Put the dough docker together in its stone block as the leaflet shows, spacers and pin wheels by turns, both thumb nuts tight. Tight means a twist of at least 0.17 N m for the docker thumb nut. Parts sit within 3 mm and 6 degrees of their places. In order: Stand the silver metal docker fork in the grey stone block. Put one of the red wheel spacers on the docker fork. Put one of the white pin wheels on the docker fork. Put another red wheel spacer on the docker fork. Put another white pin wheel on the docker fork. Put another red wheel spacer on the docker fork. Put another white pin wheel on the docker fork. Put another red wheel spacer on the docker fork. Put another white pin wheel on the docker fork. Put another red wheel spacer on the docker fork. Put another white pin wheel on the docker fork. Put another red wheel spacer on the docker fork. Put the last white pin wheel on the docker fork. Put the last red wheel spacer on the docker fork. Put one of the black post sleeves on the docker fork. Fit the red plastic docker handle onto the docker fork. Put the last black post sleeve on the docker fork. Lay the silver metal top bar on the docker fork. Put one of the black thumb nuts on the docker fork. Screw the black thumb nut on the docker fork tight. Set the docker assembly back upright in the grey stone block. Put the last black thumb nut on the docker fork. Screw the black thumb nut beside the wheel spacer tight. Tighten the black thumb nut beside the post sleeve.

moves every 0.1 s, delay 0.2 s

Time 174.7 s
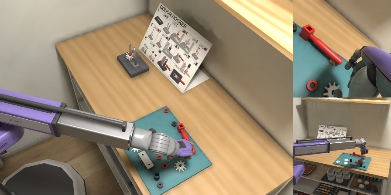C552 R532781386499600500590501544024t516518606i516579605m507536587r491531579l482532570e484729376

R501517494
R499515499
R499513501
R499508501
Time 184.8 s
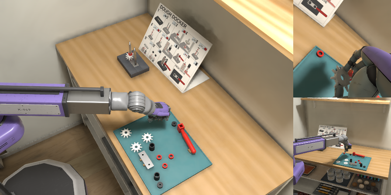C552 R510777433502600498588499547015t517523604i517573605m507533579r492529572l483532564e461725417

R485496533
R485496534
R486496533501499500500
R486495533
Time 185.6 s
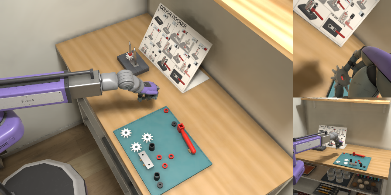C552 R498773460503600498588498548015t517523604i517572605m507533579r492529572l483532564e449722438

R486495532
R487495531
R486495531
R486495531501499500500
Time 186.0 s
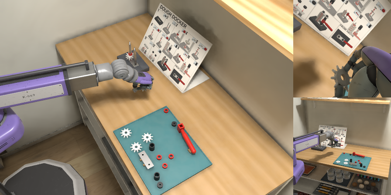C552 R492771473504600498587498549015t517523604i517572605m507533579r492529572l483532564e444721449

R486494531
R488495529500499499500
R489495525
R491496521
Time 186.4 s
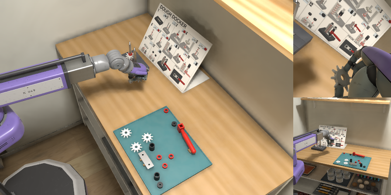C552 R486769486504600498587497550014t517523604i517572605m507533579r492529572l483532564e439719459

R492497517
R494498514
R495498509
R497498505
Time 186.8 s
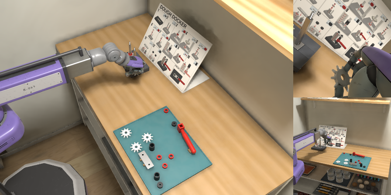C552 R482768495505600498586497550014t517523604i517572605m507533579r492529572l483532564e435718467

hold
hold
hold
hold
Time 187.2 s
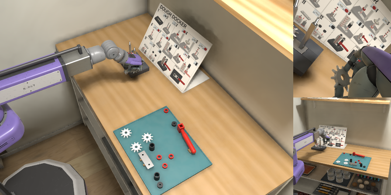C552 R481768498505600498586497550014t517523604i517572605m507533579r492529572l483532564e434718469

hold
R500500498
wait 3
R498497504
R496494510
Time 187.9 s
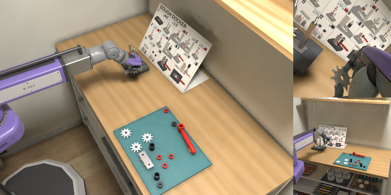C552 R481768498505600498586497550014t517523604i517572605m507533579r492529572l483532564e435718469

R494491515
R492490517
R490488520
R489487523
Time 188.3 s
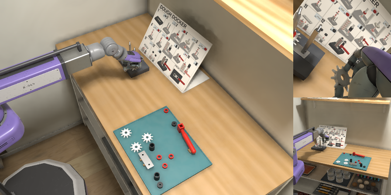C552 R479766502505600498586497550014t517523604i517572605m507533579r492529572l483532564e434717472

R488485527
R488485529
R490487529
R493489528
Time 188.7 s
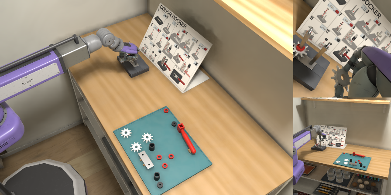C552 R475760512505600498586497550014t517523604i517572605m507533579r492529572l483532564e430713480

R498493526
R501496526
R502499525
R502500525
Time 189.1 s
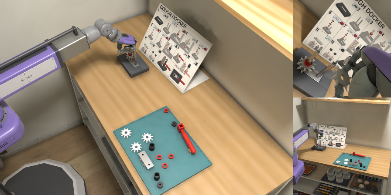C552 R473757524505600498586497550014t517523604i517572605m507533579r492529572l483532564e428709490

R502500525
R502499526
R502499523
R501500520
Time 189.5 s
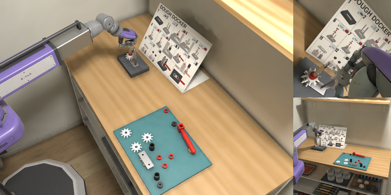C552 R473757535505600498586497550014t517523604i517572605m507533579r492529572l483532564e430709500

R500501515
R501502509
R500504504
R500505502
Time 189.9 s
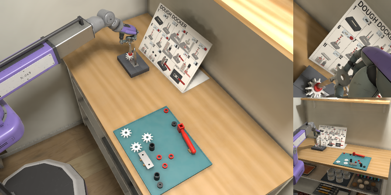C552 R474758542505600498586497550014t517523604i517572605m507533579r492529572l483532564e431709508

hold
hold
hold
R499502498500500499500
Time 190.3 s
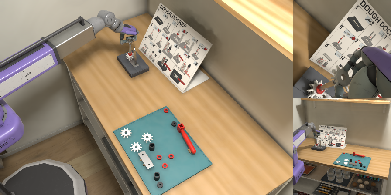C552 R474760544505600498586497550014t517523604i517572605m507533579r492529572l483532564e431711509

R498505498499500498500
R498507499
R499508499500500499500
R499508498
R499507498
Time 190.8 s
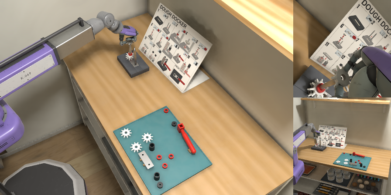C552 R473762543506600497586496550014t517523604i517572605m507533579r492529572l483532564e430713509

R500505498
R500504499
R500504499
R500504499
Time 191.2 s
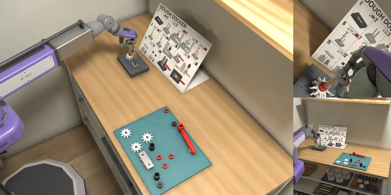C552 R473765543507600497586495550014t517523604i517572605m507533579r492529572l483532564e430716509

R500503499
hold
hold
hold
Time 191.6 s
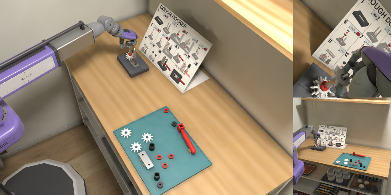C552 R474767543507600497586495550014t517523604i517572605m507533579r492529572l483532564e430718509

Rt500502500i500498499r500500499
Rt500499501i500501500m500501504r500501502l500500502
Rt499495502i499505500m500503507r500501503
Rt499494502i499506500m500503508l500500502
Ri499505500r499501503l500500502
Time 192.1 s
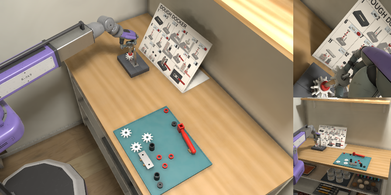C552 R474767543507600497586495550015t517523605i517573605m507534581r492530573l483531565e430718509

Rr499501503l500501502
Rr500501503l500501502
Rl500501502
Rl500500503
Rl500500503
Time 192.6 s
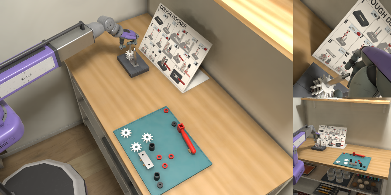C552 R474767543507600497586495550025t516517607i516579605m507536587r492531578l482532568e430718509

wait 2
R500491499t500503499i500496500
R500482499t501504498i501495500
R500477497t501504498i501495500
R501477494t500501500i500499500
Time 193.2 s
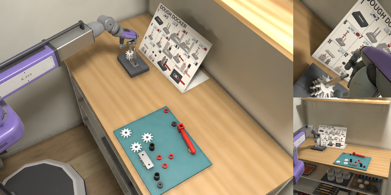C552 R474765543507600497586495550023t516518606i516577605m507536587r492532579l482532570e430717509

R504482485501503501500t500503499i500497499m500499498r500499497l500500499
R508489475501506502500t500501499i500499500m499500500r500500499l500500501
R511493465501508503500t500502500i500498500m500500499l500500501
R513495459501509504500t500502500i500497500m500499497r500499497l501500498
